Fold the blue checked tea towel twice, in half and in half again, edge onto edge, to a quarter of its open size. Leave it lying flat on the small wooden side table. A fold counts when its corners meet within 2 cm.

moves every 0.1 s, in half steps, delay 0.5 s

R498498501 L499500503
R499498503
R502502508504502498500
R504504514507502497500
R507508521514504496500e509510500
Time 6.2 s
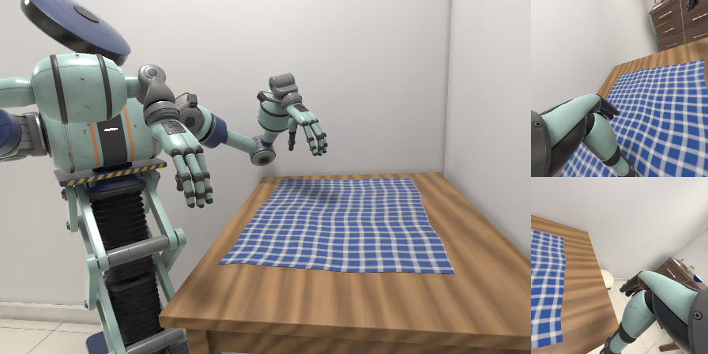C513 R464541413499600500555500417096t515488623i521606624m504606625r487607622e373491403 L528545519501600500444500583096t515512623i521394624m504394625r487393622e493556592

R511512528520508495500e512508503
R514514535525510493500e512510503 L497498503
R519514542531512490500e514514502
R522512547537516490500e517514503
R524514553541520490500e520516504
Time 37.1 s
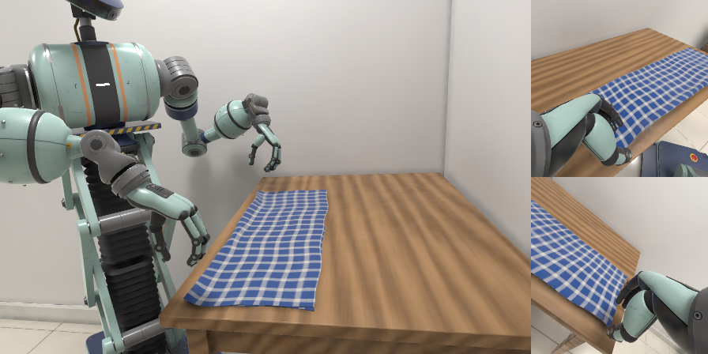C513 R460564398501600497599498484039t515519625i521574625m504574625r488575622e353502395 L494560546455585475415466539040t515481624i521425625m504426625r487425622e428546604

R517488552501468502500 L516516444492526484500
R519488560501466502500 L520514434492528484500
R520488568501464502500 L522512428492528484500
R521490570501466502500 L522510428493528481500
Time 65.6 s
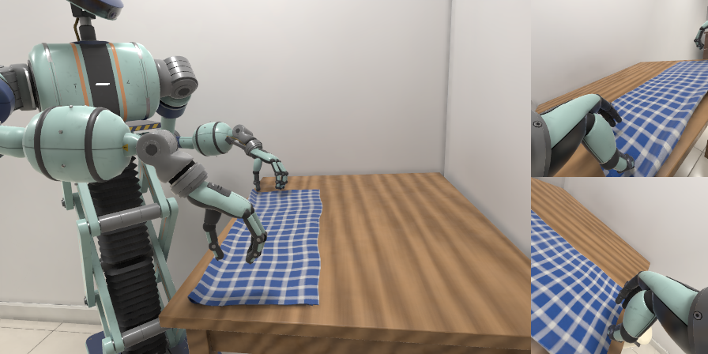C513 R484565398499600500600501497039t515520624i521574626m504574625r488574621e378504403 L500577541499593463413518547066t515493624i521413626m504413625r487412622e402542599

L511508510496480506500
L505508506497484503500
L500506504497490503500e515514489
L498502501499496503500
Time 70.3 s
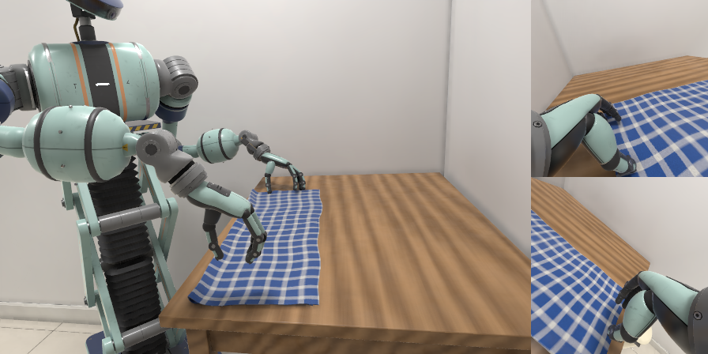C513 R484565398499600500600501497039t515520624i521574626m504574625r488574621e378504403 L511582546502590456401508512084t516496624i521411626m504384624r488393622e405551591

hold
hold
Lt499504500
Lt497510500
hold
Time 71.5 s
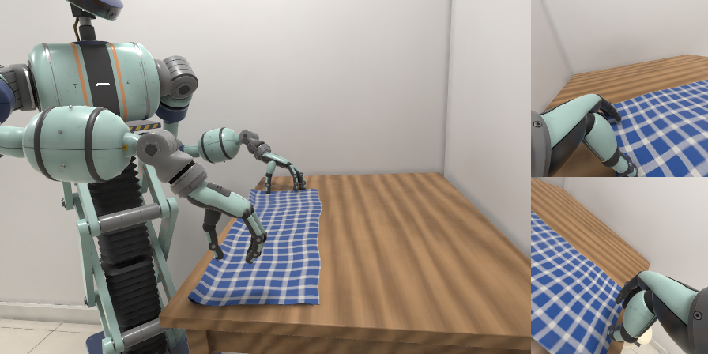C513 R484565398499600500600501497039t515520624i521574626m504574625r488574621e378504403 L511582546501590457401507511090t515503625i521411626m504384624r488394622e406551592

L501500502503500516500
hold
L499504503501502506500r497502500
Lr496502500
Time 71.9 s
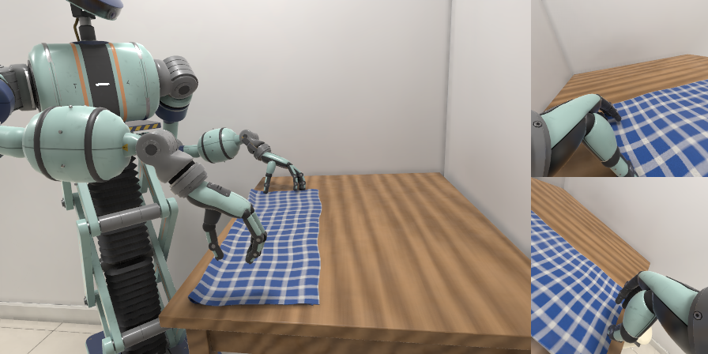C513 R484565398499600500600501497039t515520624i521574626m504574625r488574621e378504403 L511582546501590457401507511096t513510623i521411626m504384624r488393622e406551592

Lr495502501
Lr494503502
L499500503500500500500r494504503
hold
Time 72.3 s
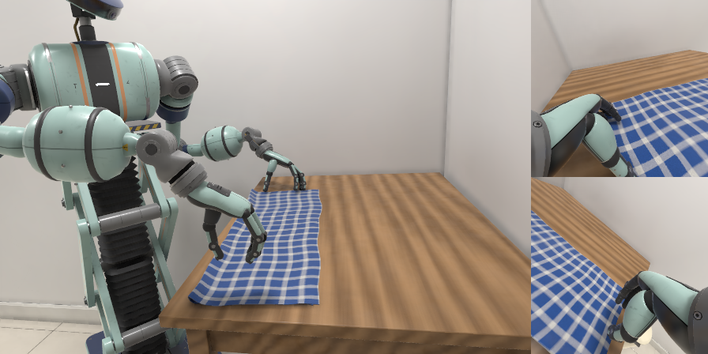C513 R484565398499600500600501497039t515520624i521574626m504574625r488574621e378504403 L511581546496591458401501511096t512511623i521411626m504384624r489393621e410551593

Lr498503501
Lr502501500
Lr504500498
Lr503499499
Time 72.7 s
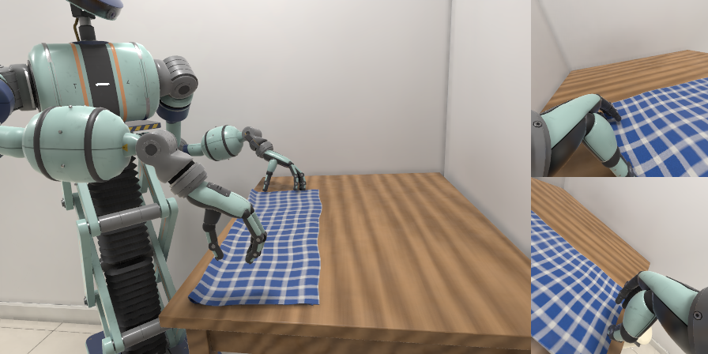C513 R483565398499600500600501497039t515520624i521574626m504574625r488574621e378504403 L511581546495591458401501512096t512512623i521411626m504384624r487393621e410551594

L499498503
L499492503r499500500
L498492505498500496500r499500500
L495496509496500491500
L495500509496500491500
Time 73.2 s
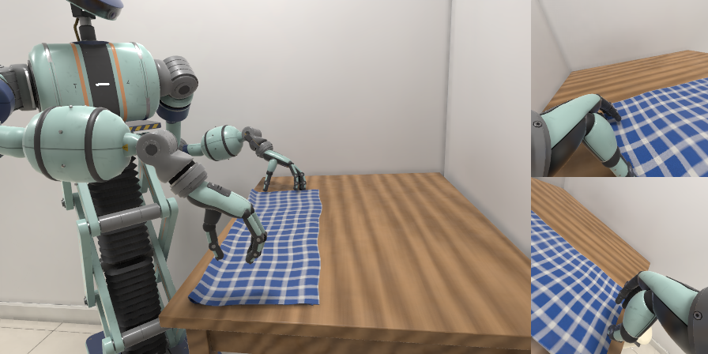C513 R484565398499600500600501497039t515520624i521574626m504574625r488574621e378504403 L511581546496591458401501512096t512512623i521411626m504384624r488394622e410551594

hold
hold
hold
hold
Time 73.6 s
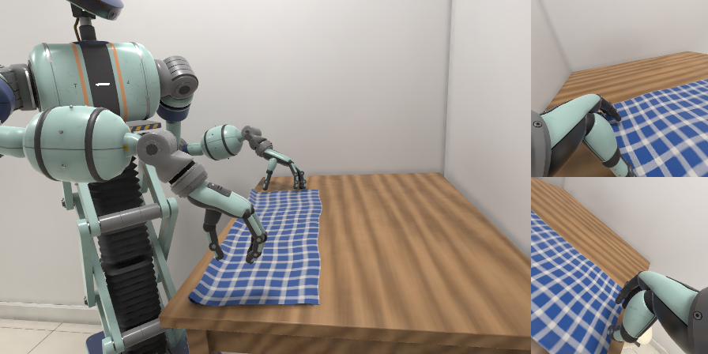C513 R484565398499600500600501497039t515520624i521574626m504574625r488574621e378504403 L511580546497591458401503512096t512512623i521411626m504384624r487393621e410551594

Lt503487501
Lt504483502
Lt503482501
Lt502487500
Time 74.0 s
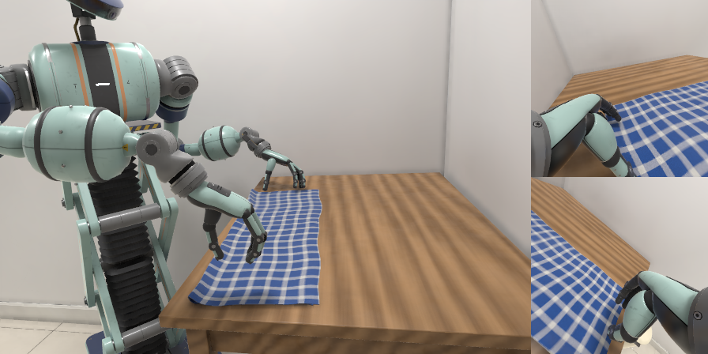C513 R484565398499600500600501497039t515520624i521574626m504574625r488574621e378504403 L511580547500590457401506512096t512512623i521411626m504384624r487393621e407550593

hold
hold
Lt500499500
hold
hold
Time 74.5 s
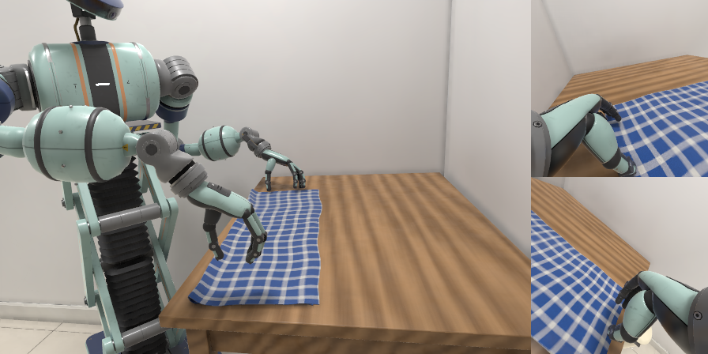C513 R484565398499600500600501497039t515520624i521574626m504574625r488574621e378504403 L511580547500590457401506512084t515496625i521411626m504384624r487393621e407550593

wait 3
L498506501
L498512501
L497514503
L497512503
L497512503
L499512503
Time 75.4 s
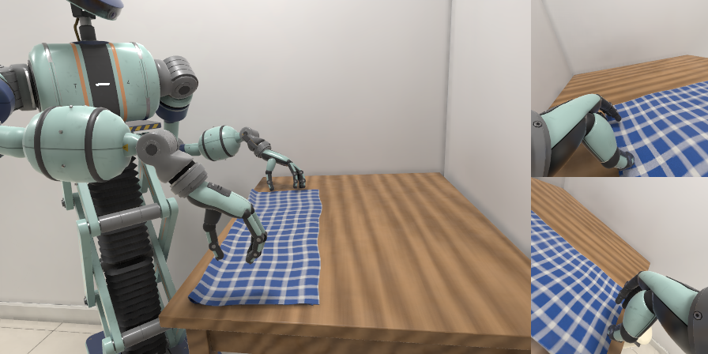C513 R484565398499600500600501497039t515520624i521574626m504574625r488574621e378504403 L511580547500590457401506512076t516488625i521411626m504384624r487393621e407550593

L499510503r497501501
L498508501r496502502
Lr494502502
Lr494502502
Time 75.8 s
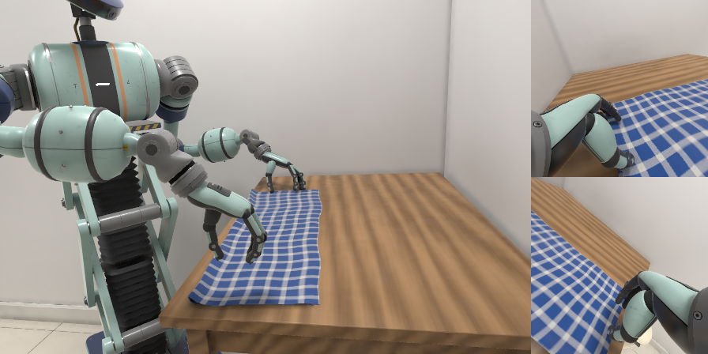C513 R484565398499600500600501497039t515520624i521574626m504574625r488574621e378504403 L511582547500590457401506512076t516488625i521411626m504384624r488393621e406551592

Lr494502501
Lr494502500
Lr495502499
Lr496500499
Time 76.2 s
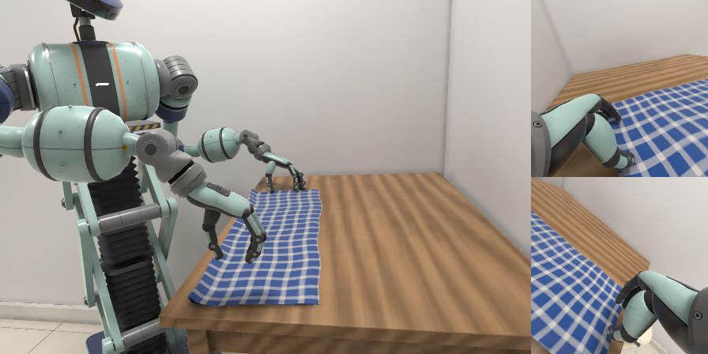C513 R483565398500600500600500497039t515520624i521574626m504574625r488574621e378504403 L511582547501590457401507512076t517488624i521411626m504384624r489393622e406551592

Lr498501499
L498508505r499501500
Lt499508500r501502501
Lt497514501r502503502
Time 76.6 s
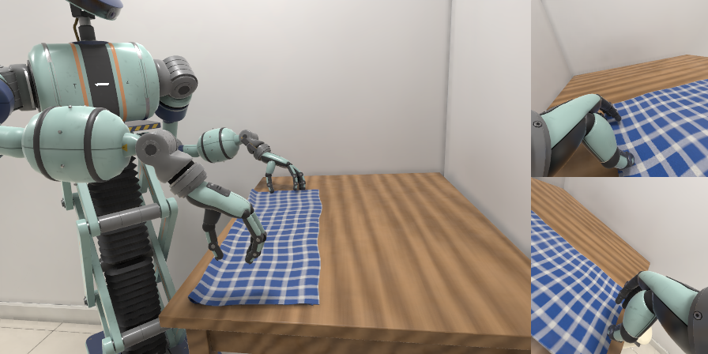C513 R483565398500600500600500497039t515520624i521574626m504574625r488574621e378504403 L511582547502590457401508512076t516488624i521411626m504384624r486393622e406551592

Lt496515500r502504503
Lt495516499r501505503
Lt495516497r499502502
Lr497501501
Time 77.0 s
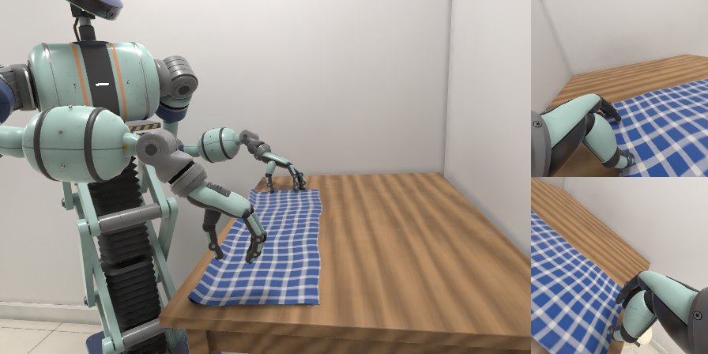C513 R483565398499600500600500497039t515520624i521574626m504574625r488574621e378504403 L511582547501590457401507512076t517488624i521411626m504384624r486392620e406551592

Lr495499500
Lr494498498
Lr493496497
Lr492495496
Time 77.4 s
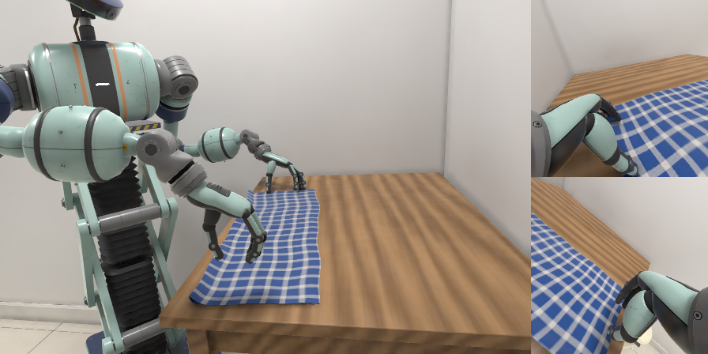C513 R484565398499600500600501497039t515520624i521574626m504574625r488574621e378504403 L511582547501590457401507512090t516503625i521411626m504384624r490395623e407551593

Lr494496497
Lr497498499
Lr502502503
Lr506506504
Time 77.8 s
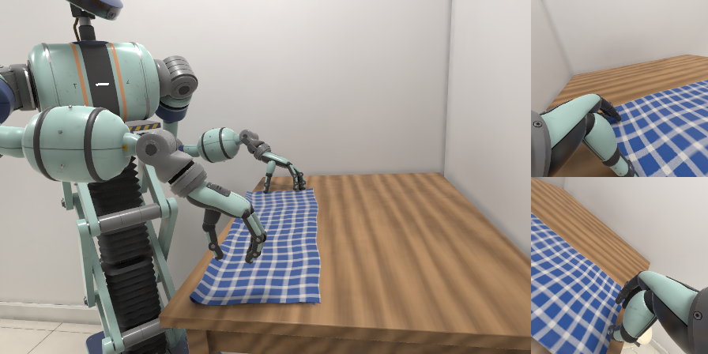C513 R483565398499600500600500497039t515520624i521574626m504574625r488574621e378504403 L511582547501590457401507512096t514510624i521411626m504384624r487394622e406551592

L498502501501502502500r509506504
L499496498504506500500r509509504
L501488497508508498500r506509503
L501480493510512498500r498501500
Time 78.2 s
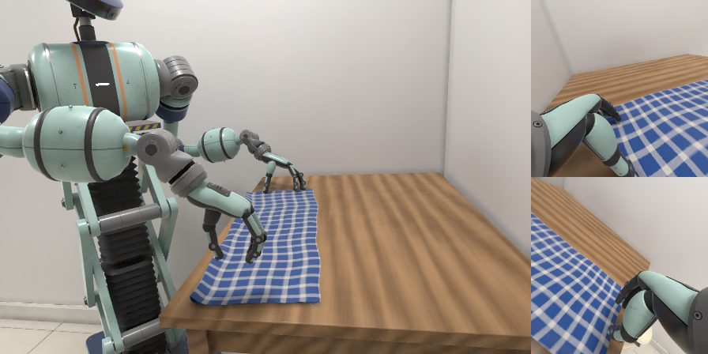C513 R484565398499600500600501497039t515520624i521574626m504574625r488574621e378504403 L511582547501590457401507512096t514511623i521411626m504384624r483389618e406551592

L503472483513516499500r494497498
L508468474514518498500r494495498
L510476473511514499500r497497498
Lr499498499
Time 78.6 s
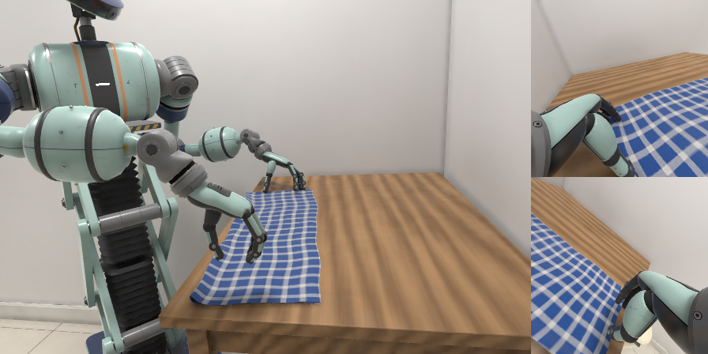C513 R484565398499600500600501497039t515520624i521574626m504574625r488574621e378504403 L511581547500591459401506514096t513511623i521411626m504384624r493396624e407550593

hold
L497498503
hold
L498498505t503498501i500501500m500512502r500503500
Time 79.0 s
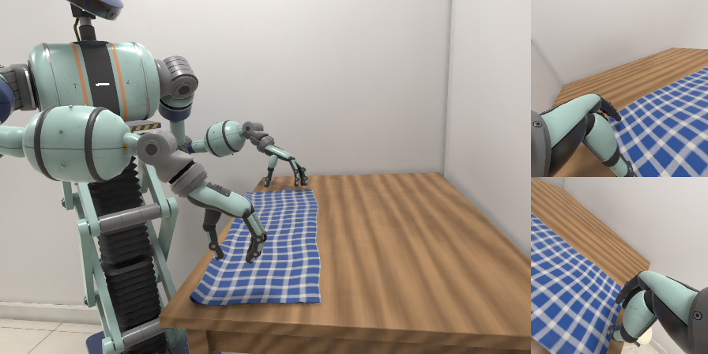C513 R484565398499600500600501497039t515520624i521574626m504574625r488574621e378504403 L512576542497595468404506526096t512512623i521411626m504384624r488395622e415550597

L495492509504504498500t503495502i500505500m500516502r500506500
L496486506505508497500t502492501i500508500m500517501r500509500
L502482486507510497500t501490501i500510500m500512500r500510500
L509482467508510498500t500489500i500510500m500510500r500511500
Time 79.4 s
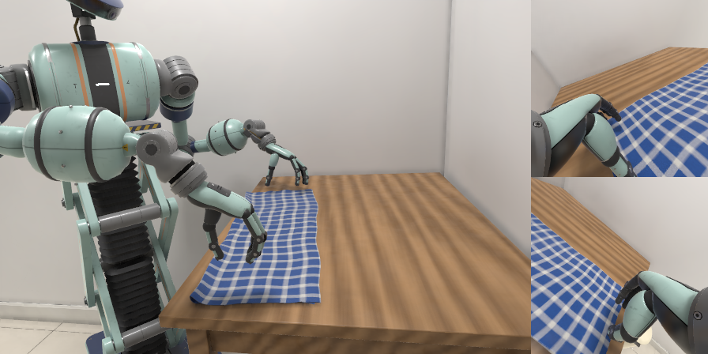C513 R484565398499600500600501497039t515520624i521574626m504574625r488574621e378504403 L513575541496595469404505528096t512512623i521411626m504384624r488393621e418550598

L512486464506506499500t500490500i500505500m500510500r500511500
L509490472t500490500i500504500m500511500r500511500
L503496488t500489500m500511500r500510500
Lt500490500m500511500r500510500
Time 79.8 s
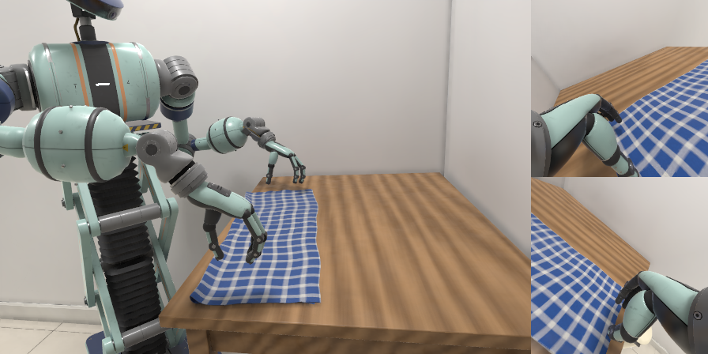C513 R484565398499600500600501497039t515520624i521574626m504574625r488574621e378504403 L513573542496596472405505530085t515507624i521415626m504399625r488400622e418549600

L497500503500502500500t500490500m500505500r500505500
Lt500497500m500505500r500505500
R497498503 Lt500497500m500504500
R496498506500498500500 L500498500499502498500t500498500
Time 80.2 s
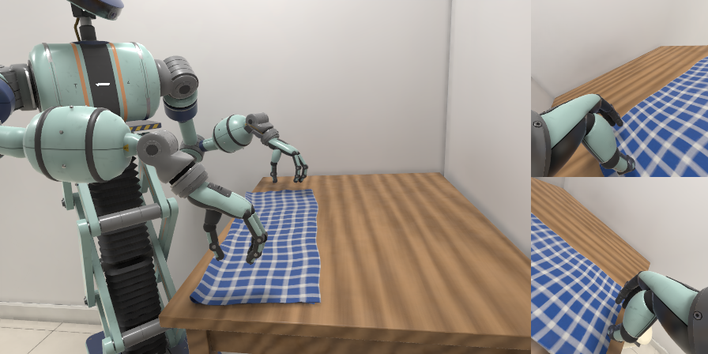C513 R484565398499600500600501497039t515520624i521574626m504574625r488574621e378504403 L515570534496597476406504535058t515492625i521425626m504414625r488415622e427551599

R494496511500492500500 L501494493501508497500t500500499i500498500m500499500r500499500
R491492519498486501500 L502490481503514497500t500504500i500495500m500495500r500495500
R494488529498480501500 L506486471502518495500t500506500i500494500m500494500r500494500
R494484540500472500500 L509486463502524495500t500505500i500495500
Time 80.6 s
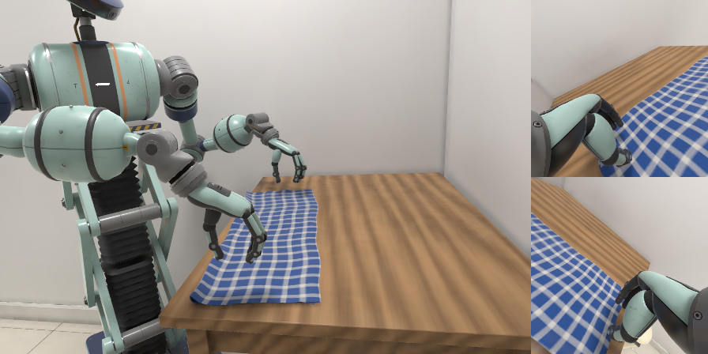C513 R484565398499600500600501497039t515520624i521574626m504574625r488574621e378504403 L515570534496597477407504536043t515483625i521426626m504423625r488423622e428551599

R496484553501468502500 L510486454504526494500m500498500
R496484559500466500500 L511486447503528492500m500499500
R496486568500466500500 L511488442503530492500
R495490571500466500500 L509490439504530494500
